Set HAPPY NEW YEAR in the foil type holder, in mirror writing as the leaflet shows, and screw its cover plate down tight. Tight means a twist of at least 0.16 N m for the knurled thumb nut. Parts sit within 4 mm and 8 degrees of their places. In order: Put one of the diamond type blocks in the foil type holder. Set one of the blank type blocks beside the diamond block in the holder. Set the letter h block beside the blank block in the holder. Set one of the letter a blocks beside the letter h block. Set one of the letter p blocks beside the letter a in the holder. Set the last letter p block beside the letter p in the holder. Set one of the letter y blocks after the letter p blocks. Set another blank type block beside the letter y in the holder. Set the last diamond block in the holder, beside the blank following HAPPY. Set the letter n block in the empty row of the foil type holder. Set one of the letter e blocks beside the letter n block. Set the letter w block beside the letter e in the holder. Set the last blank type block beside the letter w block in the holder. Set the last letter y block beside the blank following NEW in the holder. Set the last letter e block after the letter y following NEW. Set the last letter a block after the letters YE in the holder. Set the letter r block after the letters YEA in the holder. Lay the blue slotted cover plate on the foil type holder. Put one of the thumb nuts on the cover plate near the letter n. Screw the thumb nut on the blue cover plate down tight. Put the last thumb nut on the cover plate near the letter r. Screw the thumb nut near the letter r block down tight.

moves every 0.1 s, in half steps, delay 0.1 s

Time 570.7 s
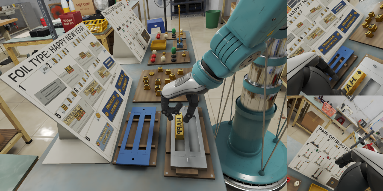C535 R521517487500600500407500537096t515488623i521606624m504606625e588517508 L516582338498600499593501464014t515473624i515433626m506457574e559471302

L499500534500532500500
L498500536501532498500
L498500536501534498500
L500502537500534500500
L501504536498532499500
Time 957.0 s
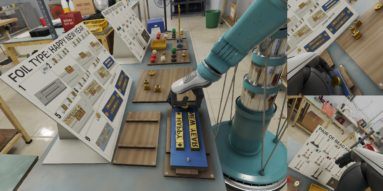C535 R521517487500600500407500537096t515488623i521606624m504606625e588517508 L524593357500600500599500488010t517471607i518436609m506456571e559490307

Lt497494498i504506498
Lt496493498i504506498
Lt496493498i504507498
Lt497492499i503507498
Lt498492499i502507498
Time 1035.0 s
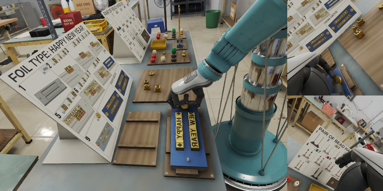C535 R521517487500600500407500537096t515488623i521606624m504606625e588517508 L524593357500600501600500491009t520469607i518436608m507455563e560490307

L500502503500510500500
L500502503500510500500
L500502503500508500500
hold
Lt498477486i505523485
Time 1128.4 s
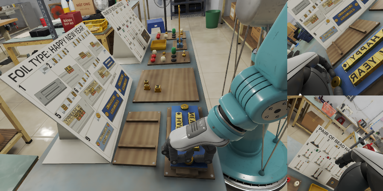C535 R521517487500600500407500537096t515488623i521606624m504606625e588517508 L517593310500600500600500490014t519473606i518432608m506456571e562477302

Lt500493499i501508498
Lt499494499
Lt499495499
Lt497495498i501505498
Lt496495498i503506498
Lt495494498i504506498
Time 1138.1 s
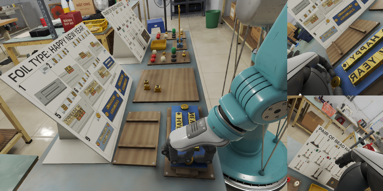C535 R521517487500600500407500537096t515488623i521606624m504606625e588517508 L517593310500600500600500490014t519473606i518433608m506456571e562477302

Lt500493499i500508499
Lt499494499i501507499
Lt498495499
Lt497495499i502505498
Lt496495499i503505498
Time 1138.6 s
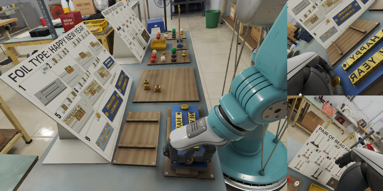C535 R521517487500600500407500537096t515488623i521606624m504606625e588517508 L517593310500600500600500490010t519471606i518437608m506456571e562477302

Lt495494498i504506498
Lt495493498i505506498
Lt495493498i504507498
Lt496492498i503508497
Lt497492498
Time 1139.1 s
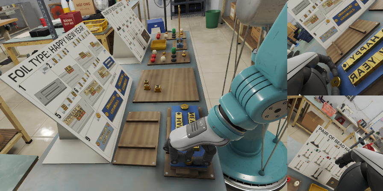C535 R521517487500600500407500537096t515488623i521606624m504606625e588517508 L517593310500600500600500490007t510469606i527439608m506456571e562477302

Lt497498500i502502500
Lt496501500i502499500
Lt496503500i502497500
Lt500503500i500496500
Lt507504500i495495500
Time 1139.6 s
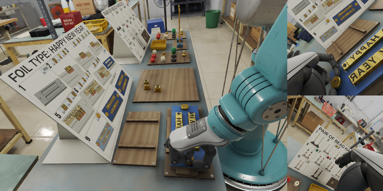C535 R521517487500600500407500537096t515488623i521606624m504606625e588517508 L517593310500600500600500490008t504469606i530438608m506456571e562477302

Lt512504500i489495500
Lt513503500i488496500
Lt509500499i493500499
Lt504497499i498504499
Lt501494499i501508499
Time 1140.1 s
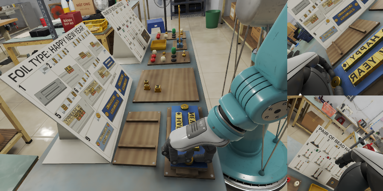C535 R521517487500600500407500537096t515488623i521606624m504606625e588517508 L517593310500600500600500490014t519473606i518433608m506456571e562477302

Lt500493499i501508499
Lt498495499
Li501505498
Lt496495498i502505497
Lt495494498i503506497
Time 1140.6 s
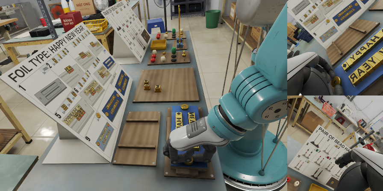C535 R521517487500600500407500537096t515488623i521606624m504606625e588517508 L517593310500600500600500490010t518471606i519437608m506456571e562477302

Lt494494499i504506498
Lt495493498i505507498
Lt496492498i504508498
Lt497492498
Li500507498
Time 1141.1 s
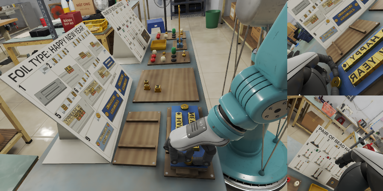C535 R521517487500600500407500537096t515488623i521606624m504606625e588517508 L517593310500600500600500490006t509468606i528439608m506456571e562477302

Lt496500500i502500500
Lt496502500i503497500
Lt498503500
Lt504504500i497495500
Lt510504500i491495500
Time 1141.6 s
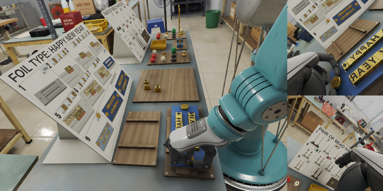C535 R521517487500600500407500537096t515488623i521606624m504606625e588517508 L517593310500600500600500490008t505470606i531437608m506456571e562477302

Lt513503500i487496499
Lt511501499
Lt506499499i496502499
Lt502496499i500506499
Lt500494499i501508499
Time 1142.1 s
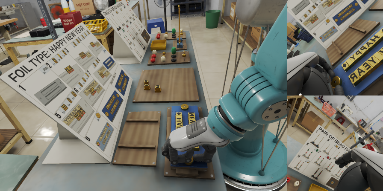C535 R521517487500600500407500537096t515488623i521606624m504606625e588517508 L517593310500600500600500490012t520472606i518435607m506456571e562477302

Lt499494499
Lt498495499
Lt497495499i502505498
Lt495495499i503506498
Lt494494499i504506498
Lt494493498i504507498
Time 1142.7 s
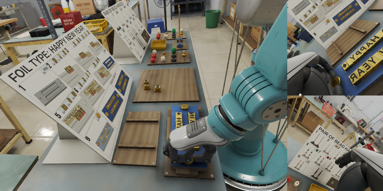C535 R521517487500600500407500537096t515488623i521606624m504606625e588517508 L517593310500600500600500490009t516470607i520437608m506456571e562477302

Lt495493498i504507498
Lt497492498i503507498
Lt498492498i501507497
Lt497498500i503501500
Lt496501500i503498500
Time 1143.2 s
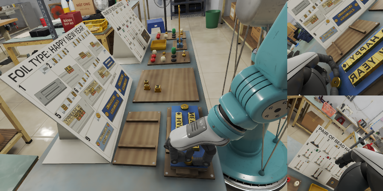C535 R521517487500600500407500537096t515488623i521606624m504606625e588517508 L517593310500600500600500490006t508468606i528439608m506456571e562477302

Lt496503500
Lt501504500i499496500
Lt507504500i493495500
Lt513504500i488495500
Lt513503500i489497500
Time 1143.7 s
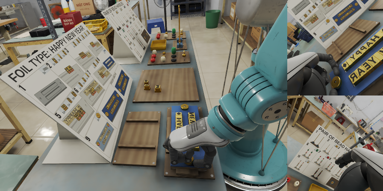C535 R521517487500600500407500537096t515488623i521606624m504606625e588517508 L517593310500600500600500490012t509472606i526434608m506456571e562477302

Lt508500499i494501499
Lt503496499i498505499
Lt500493499i500508499
Lt499494499i501507499
Lt498495499i501506498
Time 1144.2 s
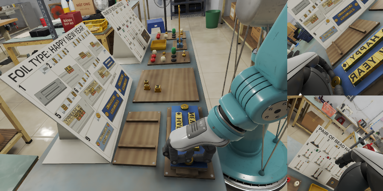C535 R521517487500600500407500537096t515488623i521606624m504606625e588517508 L517593310500600500600500490010t519471606i518436608m506456571e562477302

Lt498495499i502505498
Lt496495498i503506497
Lt495494498i504506498
Lt495494498i505506498
Lt495493499i504507498
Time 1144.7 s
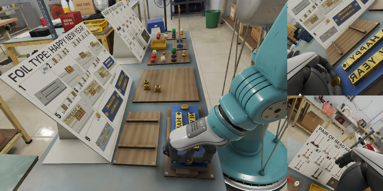C535 R521517487500600500407500537096t515488623i521606624m504606625e588517508 L517593310500600500600500490009t514470606i522437608m506456571e562477302

Lt496492499i503507498
Li501507498
Lt496498499i502502499
Lt496500499i503500499
Lt496502499i503497499
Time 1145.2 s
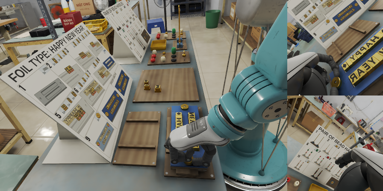C535 R521517487500600500407500537096t515488623i521606624m504606625e588517508 L517593310500600500600500490005t507468606i529439608m506456571e562477302

Lt499503500i501497500
Lt505504500i495495500
Lt511504500i490495500
Lt514503500i488496500
Lt510501500i492499500
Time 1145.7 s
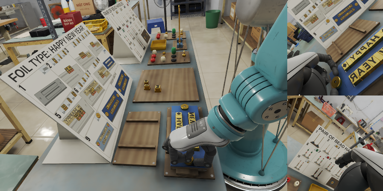C535 R521517487500600500407500537096t515488623i521606624m504606625e588517508 L517593310500600500600500490012t510472606i525434608m506456571e562477302

Lt505498500i497503500
Lt501495499i500507499
Lt500493499i501508499
Lt498495499
Li501505498
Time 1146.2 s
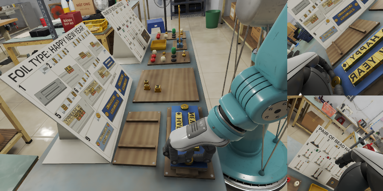C535 R521517487500600500407500537096t515488623i521606624m504606625e588517508 L517593310500600500600500490010t520471606i518436608m506456571e562477302

Lt496495498i502505497
Lt495494498i503506497
Lt495494498i505506498
Lt495493498i505507498
Lt496493498
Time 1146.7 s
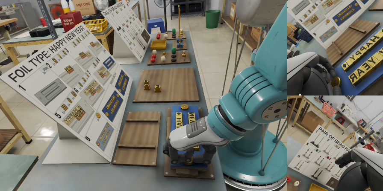C535 R521517487500600500407500537096t515488623i521606624m504606625e588517508 L517593310500600500600500490009t513470606i523437608m506456571e562477302

Lt497492498i502507498
Lt498492498i500507498
Lt496499500i503501500
Lt495502500i503498500
Lt497503500i502497500
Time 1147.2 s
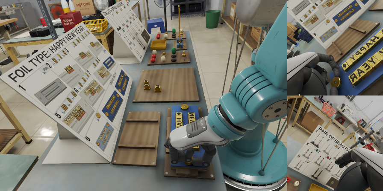C535 R521517487500600500407500537096t515488623i521606624m504606625e588517508 L517593310500600500600500490005t506468606i529440608m506456571e562477302

Lt502504500i498495500
Lt509504500i492494500
Lt514503500i488495500
Lt512502500i490498500
Lt507499499i495502499
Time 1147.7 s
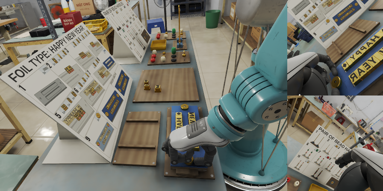C535 R521517487500600500407500537096t515488623i521606624m504606625e588517508 L517593310500600500600500490014t516473607i521432608m506456571e562477302

Lt502496499i499506499
Lt500493498i500508498
Lt499494499i501507499
Lt498495499
Lt497495499i502505498
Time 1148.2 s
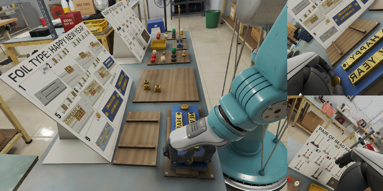C535 R521517487500600500407500537096t515488623i521606624m504606625e588517508 L517593310500600500600500490010t519471606i518437608m506456571e562477302

Lt496495498i503505497
Lt495494498i504506497
Lt495493498i504506498
Lt495493498i504507498
Lt496492498i503508498
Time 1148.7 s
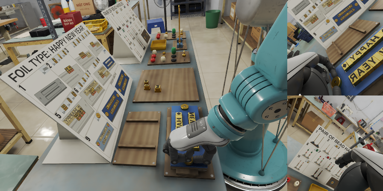C535 R521517487500600500407500537096t515488623i521606624m504606625e588517508 L517593310500600500600500490008t512470606i524437608m506456571e562477302

hold
Lt497498500i502502500
Lt496501500i503498500
Lt496502500i503497500
Lt500503500i500496500
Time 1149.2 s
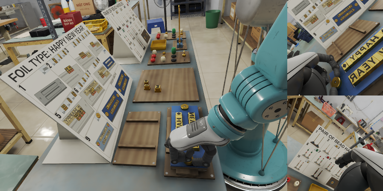C535 R521517487500600500407500537096t515488623i521606624m504606625e588517508 L517593310500600500600500490005t507468606i530439608m506456571e562477302

Lt506504500i494495500
Lt512504500i489495500
Lt513503500i488497500
L500502500t509500499i493500499
Lt504497499i498504499
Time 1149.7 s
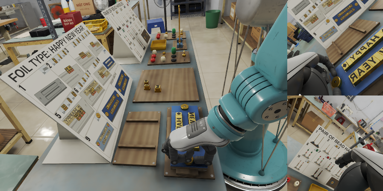C535 R521517487500600500407500537096t515488623i521606624m504606625e588517508 L517593310500600500600500490014t518473606i519432608m506456571e562477302

Lt500494499i500507498
Lt500494499i501508498
Lt498495499
Lt498495499
Lt496495498i502505498
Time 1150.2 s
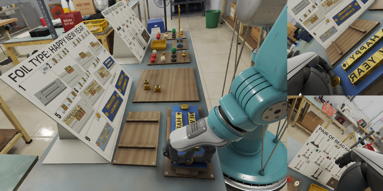C535 R521517487500600500407500537096t515488623i521606624m504606625e588517508 L517593310500600500600500490010t519471606i518436608m506456571e562477302

Lt496494498i504506498
Lt495494498i505506498
Lt495493499i505507498
Lt495492499i503508498
Li502508498
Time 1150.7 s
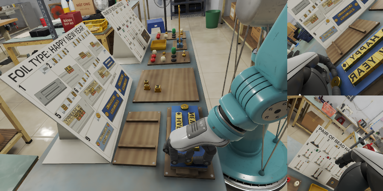C535 R521517487500600500407500537096t515488623i521606624m504606625e588517508 L517593310500600500600500490008t511469606i526438608m506456571e562477302

hold
Lt497500499i502500499
Lt496502499i502497499
Lt497503500i501496500
Lt503504500i497495500
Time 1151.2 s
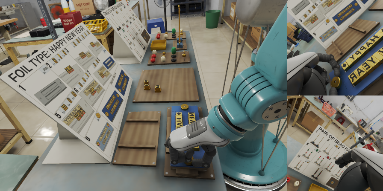C535 R521517487500600500407500537096t515488623i521606624m504606625e588517508 L517593310500600500600500490007t505469606i530438608m506456571e562478302

Lt510504500i491495500
Lt514504500i488496500
Lt511501500i491499500
Lt506499500i496502500
Lt501495499i499506499
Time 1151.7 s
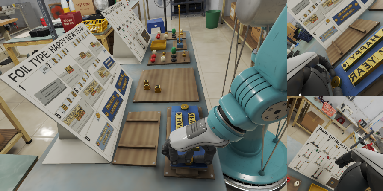C535 R521517487500600500407500537096t515488623i521606624m504606625e588517508 L517593310500600500600500490014t519473606i518433608m506456571e562478302

Lt500493499i501508499
Lt499494499
Lt498495499i501506498
Lt497495498i502505497
Lt496495498i503506497
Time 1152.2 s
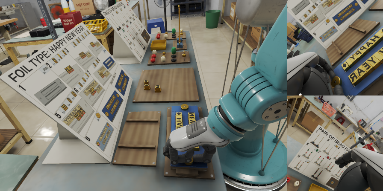C535 R521517487500600500407500537096t515488623i521606624m504606625e588517508 L517593310500600500600500490010t518471607i518437608m506456571e562477302

Lt495494498i504506498
Lt495493498i504507498
Lt495493498i504507498
Lt497492499i503507498
Lt498492498i501507497
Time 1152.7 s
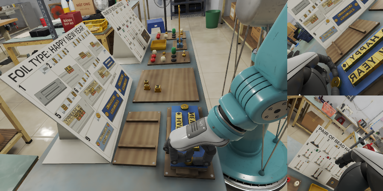C535 R521517487500600500407500537096t515488623i521606624m504606625e588517508 L517593310500600500600500490007t509469607i527439608m506456571e562477302

Lt497498500i503502500
Lt496502500i503498500
Lt496503500
Lt501503499i499496499
Lt507504500i493495500
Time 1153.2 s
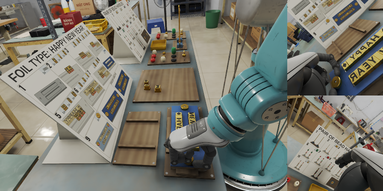C535 R521517487500600500407500537096t515488623i521606624m504606625e588517508 L517593310500600500600500490008t504470607i531438608m506456571e562477302

Lt513504500i488495500
Lt513503500i489497500
Lt508500499i494501499
Lt503496499i498505499
Lt500494499i500508499
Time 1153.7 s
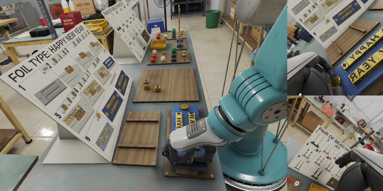C535 R521517487500600500407500537096t515488623i521606624m504606625e588517508 L517593310500600500600500490012t520472606i518435607m506456571e562478302

Lt499494499i501507499
Lt498495499
Lt497495499
Lt496495499i503505498
Lt495494499i504506498
